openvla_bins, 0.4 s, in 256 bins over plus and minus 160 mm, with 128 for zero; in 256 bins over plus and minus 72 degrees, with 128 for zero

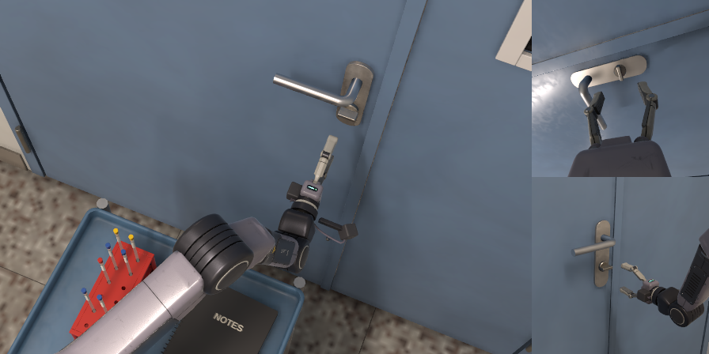R 109 -43 1423, 38 -83 42, -3 44 90, 56. Camera 2229, 4 -44 -90

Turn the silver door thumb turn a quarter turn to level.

122 138 122 128 128 128 154
